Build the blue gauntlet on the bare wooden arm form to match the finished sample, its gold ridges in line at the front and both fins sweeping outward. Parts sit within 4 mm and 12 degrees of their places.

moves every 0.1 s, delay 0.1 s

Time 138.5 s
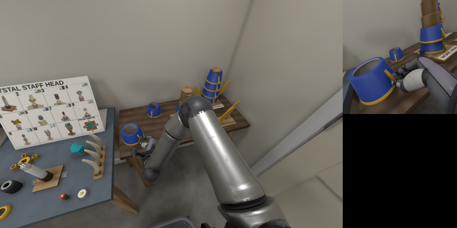C546 R461637339428540556561498579001t512530604i520544606m505545605r491535547e515560310 E485546

R500498500
hold
hold
R501495499501501500500
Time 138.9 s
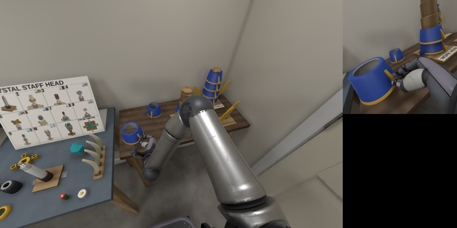C546 R462636339428539557561498579001t512530604i520544606m505545605r491535547e515560310 E485546

R503491500501502500500
R505486500500503500500
R506482501500504500500
R507479501500505500500
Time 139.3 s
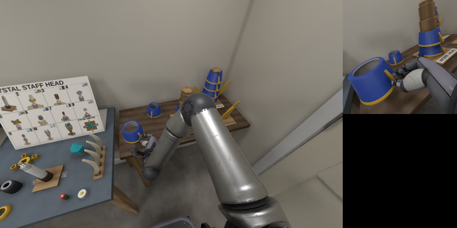C546 R463632339429539559563498577001t512530604i520544606m505545605r491535547e517557310 E485546

R508477502500506500500
R510476503500506500500i493476486r500501500
R510476503500506500500
R511476503500506501500
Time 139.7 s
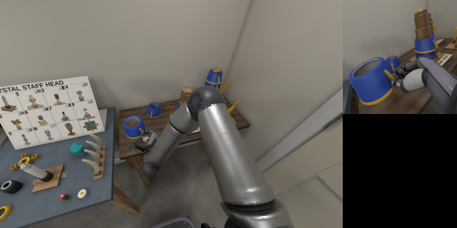C546 R467624341434539564569498573001t512530604i520544606m505545605r491536547e521551309 E485546

R511477503500506500500
R511477503501506500500
R511477504501506500500
R512477504500506500500
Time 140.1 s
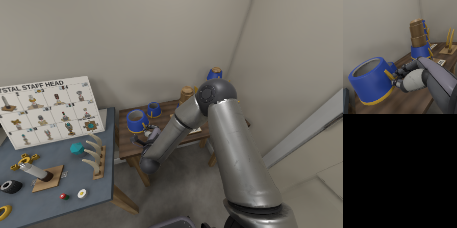C546 R471616342438539569574498567001t512530604i520544606m505545605r491536547e525546307 E485546

R513478504500506500500
R513478504500506500500
R513479505500506500500
R514479506500505500500
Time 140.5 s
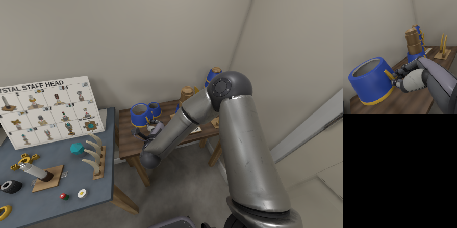C546 R476609344444539573578498562001t512530604i520544606m505545605r491536547e530540305 E485546

R514479506501505500500
R515479506501505500500
R515480505500506500500
R515480506500506500500
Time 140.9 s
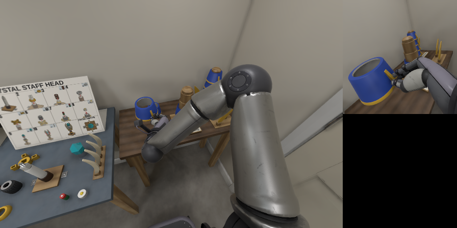C546 R481602346448539576582498557001t512530604i520544606m505545605r491536547e536536303 E485546

R515480506500506500500
R515481506500506500500
R516481506500506500500
R516481507501506500500
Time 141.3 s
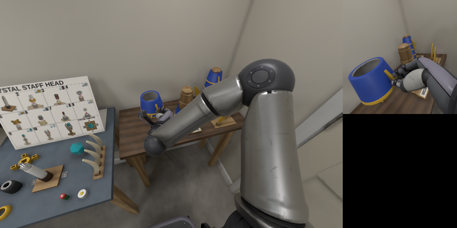C546 R487595349454539579586498551001t512530604i520544606m505545605r491536547e541532300 E485546

R516481508501506500500
R516482508500506500500
R516482508500506500500
R517483507500506500500
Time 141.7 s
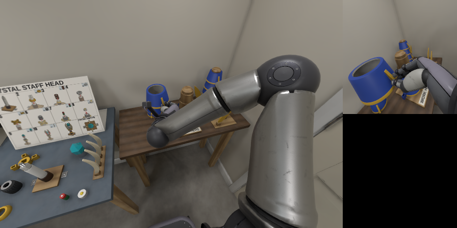C546 R492590351459539582589498545001t512530604i520544606m505545605r491536547e545530298 E485546

R517484508501506500500
R518486508500506500500
R518487509500506500500
R519490510500506500500
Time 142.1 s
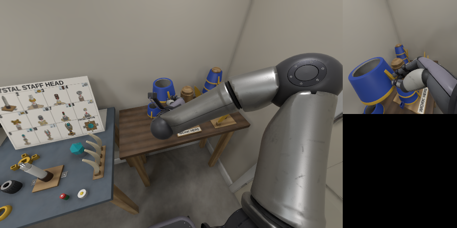C546 R500584355465539585592498538001t512530604i520544606m505545605r491536547e552528294 E485546

R520492510500506500500
R521494510500506500500
R521494510501505500500
R521495511501505500500
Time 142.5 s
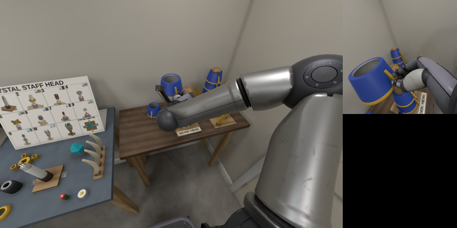C546 R507582359471539587595499532001t512530604i520544606m505545605r491536547e556528292 E485546

R522496511500505500500
R522497511500505500500
R522497511500505500500
R521498510500504500500
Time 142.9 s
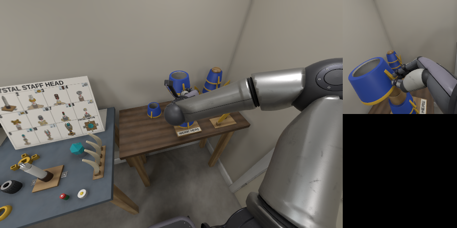C546 R515581363477539589597499526001t512530604i520544606m505545605r491536547e560529291 E485546

R520500510500503500500
R517502508500503499500t508539475m499483489
R514503507
R510503505
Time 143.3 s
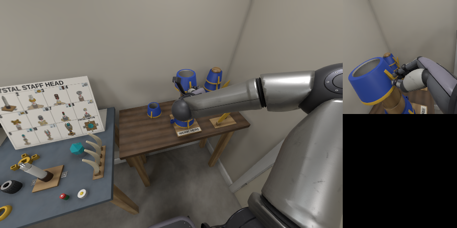C546 R522581366480539590597498523001t512530604i520544606m505545605r491536547e563531291 E485546

R507503503501501500500
R504501501
R501500500
R500499500500500500500
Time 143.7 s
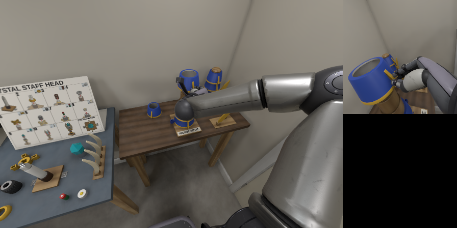C546 R524582368481539590598498522001t512530604i520544606m505545605r491536547e564531291 E485546

R499499499
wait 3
R498499499
hold
R498499499
hold
hold
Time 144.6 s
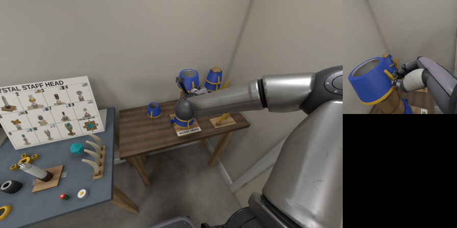C546 R524582367481539590598498522001t512530604i520544606m505545605r491536547e564531291 E485546

R499502499i493475485
R499506498
R499511498500501500500
R498514499500501501500
R498516499501501501500
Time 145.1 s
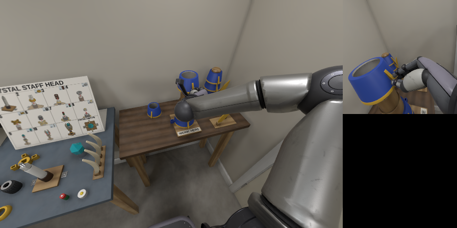C546 R524585367481539590598498521001t512530604i520544606m505545605r491536547e563532292 E485546

R498518499501501501500
R499519499
R499520499
R499520499
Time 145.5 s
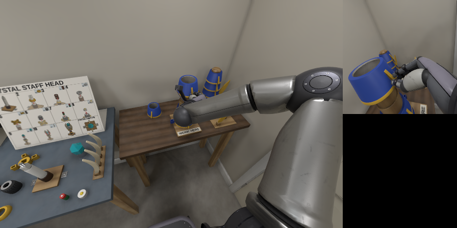C546 R524591367482538591598499520001t512530604i520544606m505545605r491536547e561535296 E485546

R500520499
R499519499
R499518499
R499515499
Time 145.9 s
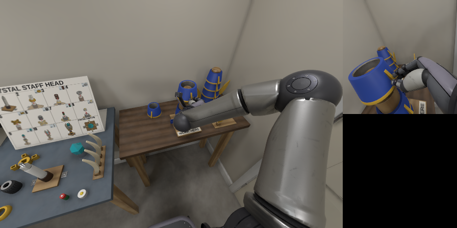C546 R524599367482538591598499520001t512530604i520544606m505545605r491536547e559538299 E485546

R499513499
R499510499
R499507499
R499503499
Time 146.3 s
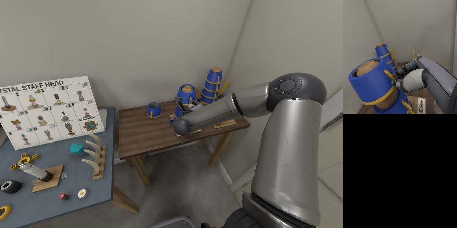C546 R524604367482538591598499520001t512530604i520544606m505545605r491536547e558540301 E485546

hold
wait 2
R500500499
R500501499
R500503500
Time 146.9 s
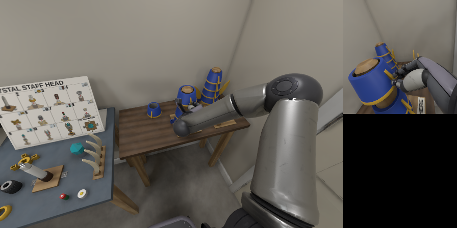C546 R524604367482538591598499520001t512530604i520544606m505545605r491536547e558540301 E485546

R500504500501500499500
R500504500
R500504499
R500504499
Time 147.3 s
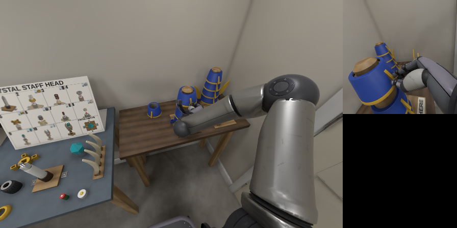C546 R524606367482538591598498520001t512530604i520544606m505545605r491536547e557541302 E485546

R499505499
R499505499
R499505499
R499504499
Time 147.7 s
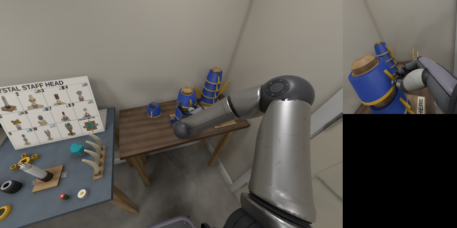C546 R524608367482538591598498520001t512530604i520544606m505545605r491536547e556543303 E485546

R499503500
R499502500
R499501499
hold
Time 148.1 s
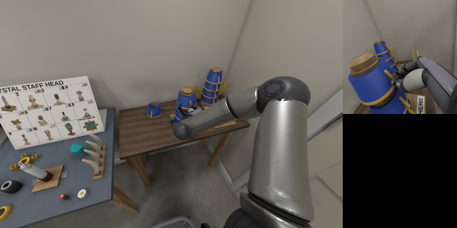C546 R524609367482538591598498520001t512530604i520544606m505545605r491536547e556543303 E485546

hold
hold
R499501499
R498503499
R498505499499500501500
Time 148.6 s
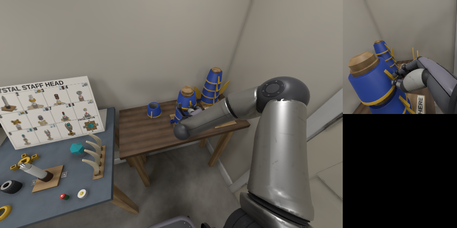C546 R524610367482538591598498520001t512530604i520544606m505545605r491536547e556544304 E485546

R498506499
R499508499
R499510498500500501500
R499511498500500502500
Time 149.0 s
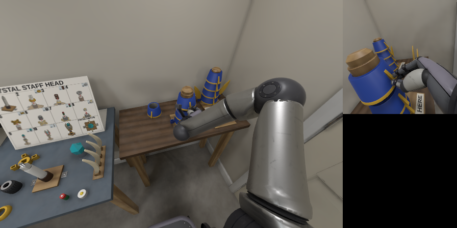C546 R524613367481538590598500520001t512530604i520544606m505545605r491536547e555545305 E485546

R498510499
R498510499
R499509499
R499508499
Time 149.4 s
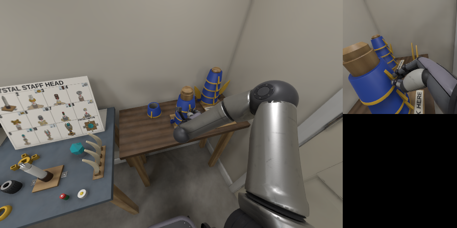C546 R524617367481538590598501520001t512530604i520544606m505545605r491536547e554548306 E485546

R500507499
R499505499
R499503499
hold
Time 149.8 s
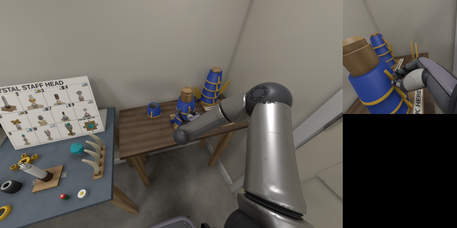C546 R524619367481538590598501520001t512530604i520544606m505545605r491536547e554549307 E485546

R499500499
hold
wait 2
Rt506531484i495480490m499487493
Rt502512496i498493497m500495498
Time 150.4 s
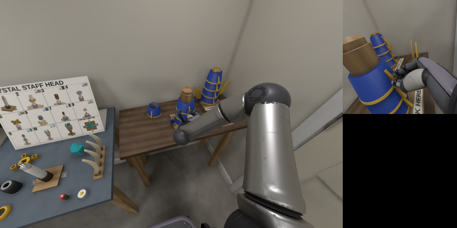C546 R524619367481538590598501520001t513530604i520544606m505545605r491536547e553549307 E485546

Rt500499500i500501500m500501500
Rt500498500i500502500m500502500
Rt500497500i500503500m500503500
Rt500497499i500504499m500504499
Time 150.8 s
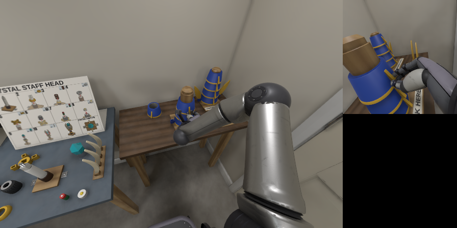C546 R524619367481538590598501520006t513528605i520546606m505547605r491536547e553549307 E485546

Rt500489500i500514499m500512500r500499504
Rt500488500i500516499m500514500
Rt500491501r500499504
Rt500496500i500506500r500499504
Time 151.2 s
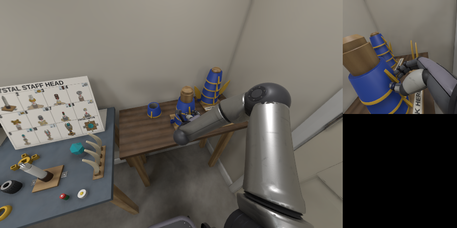C546 R524620367481538590598501520029t513518604i520560605m505559605r491535550e553549307 E485546

Rr500499504
hold
Rr500499502
hold
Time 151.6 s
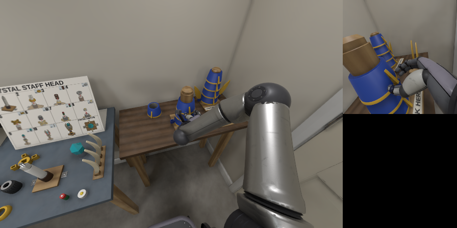C546 R524620367481538590598501520034t513516604i520563605m505562605r492534555e553549307 E485546

hold
R500499496
R502499491
R503498486
R504497482
R505497480
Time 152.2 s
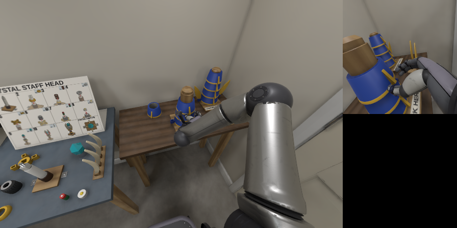C546 R525619364481538590598501520034t513516604i520563605m505562605r492534555e555549306 E485546

R506498479
R506498480
R504498482
R502498486
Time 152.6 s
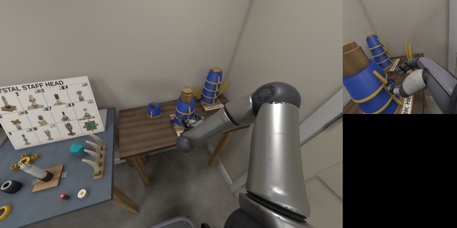C546 R527619357481538590598501520034t513516604i520563605m505562605r492534555e557547305 E485546

R501499490
R501499494
hold
hold
